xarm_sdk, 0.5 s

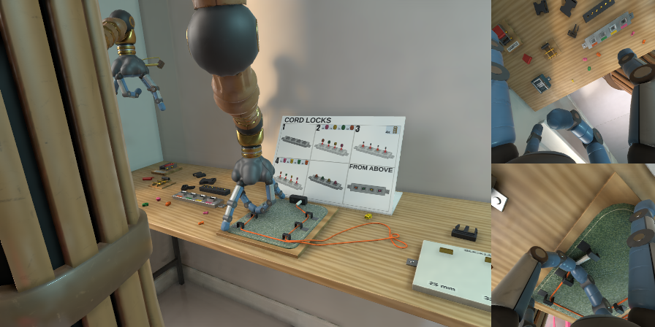R 488 -123 17, 0 0 -100, -37 -93 0, 0, tips 0 -8 163, 132 0 169, 0 8 164, -134 0 167. L 577 342 344, 0 0 -100, 0 -100 0, 195, tips 0 110 179, 144 0 159, 0 -110 179, 26 0 114. Base. Camera -325 -431 419, 89 36 -27, 36 -93 -8
right.set_servo_cartesian([487.9, -123.2, 16.9, 179.9, -0.3, -21.5])
right.set_gripper_position(0)
right.move_thumb(0.0, -7.6, 163.4)
right.move_index(132.2, 0.4, 168.8)
right.move_middle(0.0, 8.5, 163.8)
right.move_ring(-133.9, 0.0, 166.7)
left.set_servo_cartesian([577.4, 341.7, 343.7, 179.9, 0.1, 0.0])
left.set_gripper_position(850)
left.move_thumb(0.0, 110.0, 178.8)
left.move_index(144.4, 0.0, 159.1)
left.move_middle(0.0, -109.9, 178.8)
left.move_ring(26.0, 0.0, 113.9)
base.move(0.0, 0.0, 0.0)

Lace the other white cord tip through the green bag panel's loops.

right.set_servo_cartesian([492.4, -125.3, 16.3, 179.9, 0.1, -21.4])
right.set_gripper_position(3)
right.move_thumb(0.0, -5.0, 161.5)
right.move_index(138.8, -0.2, 163.5)
right.move_middle(0.1, 4.4, 161.0)
right.move_ring(-132.9, 0.1, 167.3)
left.set_servo_cartesian([577.7, 341.6, 343.5, 179.9, 0.1, 0.0])
left.move_thumb(0.0, 109.8, 178.8)
left.move_index(146.4, 0.0, 157.6)
left.move_ring(26.1, 0.0, 113.6)
base.move(0.0, 0.1, 0.0)
